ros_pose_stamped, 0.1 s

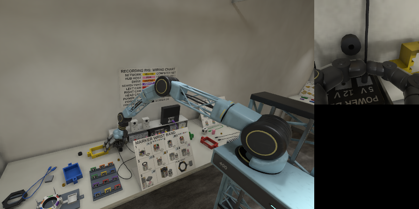R 429 -803 826, 24 -8 -97, 97 -1 25, 0, tips 0 -13 159, 30 95 176, 0 7 161, -30 95 176. Base. Camera 650 215 1636, -45 -80 -39, -88 47 5
pose: {position: {x: 0.4286, y: -0.8029, z: 0.8257}, orientation: {x: 0.709, y: 0.694, z: 0.060, w: 0.115}}
gripper: {position: 0.0000}
thumb: {thumb_x: 0.0000, thumb_y: -0.0126, thumb_z: 0.1589}
index: {index_x: 0.0303, index_y: 0.0947, index_z: 0.1759}
middle: {middle_x: 0.0000, middle_y: 0.0074, middle_z: 0.1613}
ring: {ring_x: -0.0303, ring_y: 0.0950, ring_z: 0.1763}
base: {forward: 0.0000, left: 0.0000, turn_left: 0.000}

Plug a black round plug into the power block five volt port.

pose: {position: {x: 0.4265, y: -0.8109, z: 0.8295}, orientation: {x: 0.709, y: 0.692, z: 0.055, w: 0.120}}
thumb: {thumb_x: 0.0000, thumb_y: 0.0016, thumb_z: 0.1493}
index: {index_x: 0.0303, index_y: 0.0950, index_z: 0.1762}
middle: {middle_x: 0.0000, middle_y: -0.0135, middle_z: 0.1465}
ring: {ring_x: -0.0303, ring_y: 0.0953, ring_z: 0.1764}
